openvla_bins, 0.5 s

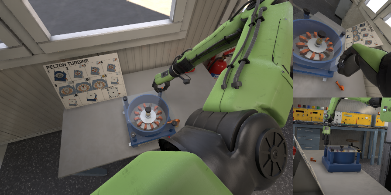R 83 -47 727, 5 50 87, -100 1 5, 17, tips 15 32 124, 25 63 126, 5 64 127, -10 43 56. Base. Head -37 57. Camera 765, 0 -54 -84

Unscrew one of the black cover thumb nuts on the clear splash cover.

128 128 127 129 129 128 72 127 113 131 130 140 131 128 141 131 128 128 128 128 128 128 128 128
